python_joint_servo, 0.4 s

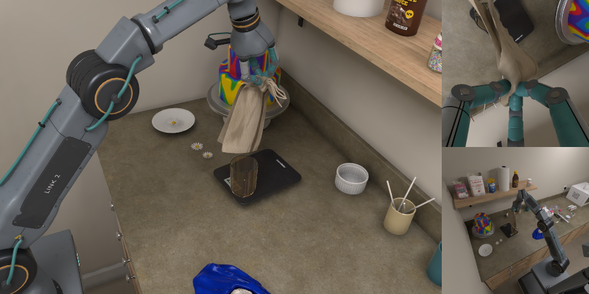R joints -12 37 35 -33 105 -49, 685 139 373, 35 8 -93, 82 46 35, 1, tips 0 -14 144, 6 2 144, -4 3 143. Torso joints 530. Camera 253 -604 844, 32 71 -62, 92 -40 1
arm.servo_j([-0.216, 0.640, 0.616, -0.575, 1.838, -0.862])
arm.gripper.move(0.001)
arm.move_thumb(0.000, -0.014, 0.144)
arm.move_index(0.006, 0.002, 0.144)
arm.move_middle(-0.004, 0.003, 0.143)
torso.move(0.530)

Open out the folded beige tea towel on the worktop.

arm.gripper.move(0.018)
arm.move_thumb(0.000, 0.006, 0.133)
arm.move_index(-0.019, -0.011, 0.123)
arm.move_middle(0.020, -0.012, 0.122)
